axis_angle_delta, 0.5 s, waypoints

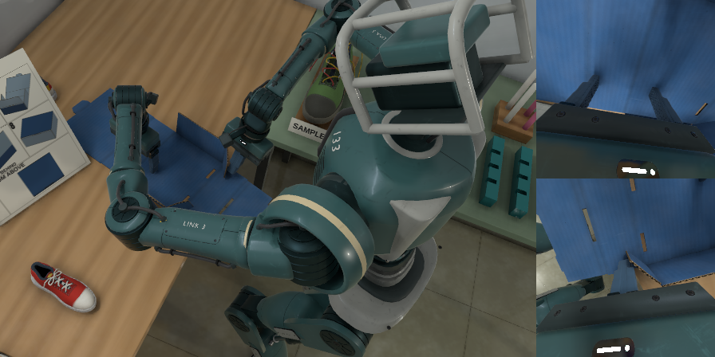R 348 14 835, 10 28 -96, 99 3 12, 0. L 546 137 815, 0 0 -100, -100 -5 0, 88. Base. Camera -32 585 1838, 25 -50 -83, -78 -61 13

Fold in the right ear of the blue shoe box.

right position: 0.9 1.0 0.0; rotation: -0.69 -0.73 0.03 2.2
left position: 0.0 0.1 -1.4; rotation: 0.60 -0.78 0.16 0.2; gripper: 8.8
base: 0.0 0.0 0.0
